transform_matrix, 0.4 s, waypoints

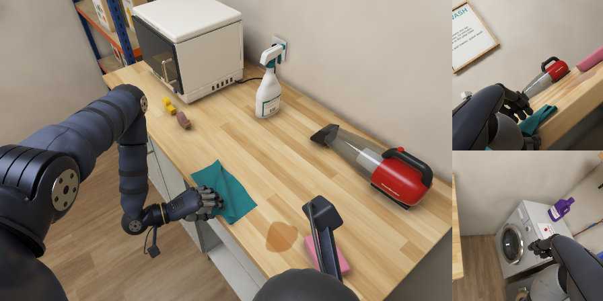R 546 74 1253, 0 0 -100, 100 0 0, 96, tips 15 -12 123, 21 106 124, 4 106 125, -13 107 122, -28 104 102. L 272 455 915, 67 35 -66, -59 -31 -75, 32, tips 15 -23 125, 21 -71 125, 4 -71 125, -12 -71 122, -28 -73 109. Camera 410 14 1651, -14 67 -73, 99 15 -5
right matrix: 0.000 1.000 0.000 0.546 1.000 0.000 0.000 0.074 0.000 0.000 -1.000 1.253; gripper: 0.096; thumb: 0.015 -0.012 0.123; index: 0.021 0.106 0.124; middle: 0.004 0.106 0.125; ring: -0.013 0.107 0.122; little: -0.028 0.104 0.102
left matrix: 0.462 -0.586 0.666 0.272 -0.887 -0.305 0.346 0.455 0.001 -0.751 -0.660 0.915; gripper: 0.032; thumb: 0.015 -0.023 0.125; index: 0.021 -0.071 0.125; middle: 0.004 -0.071 0.125; ring: -0.012 -0.071 0.122; little: -0.028 -0.073 0.109

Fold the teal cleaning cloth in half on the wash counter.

right matrix: 0.000 1.000 0.000 0.546 1.000 0.000 0.000 0.075 0.000 0.000 -1.000 1.253
left matrix: 0.463 -0.590 0.661 0.269 -0.886 -0.311 0.343 0.454 0.003 -0.745 -0.667 0.921; gripper: 0.017; thumb: 0.015 -0.032 0.125; index: 0.021 -0.062 0.125; middle: 0.004 -0.062 0.125; ring: -0.012 -0.060 0.122; little: -0.027 -0.064 0.109
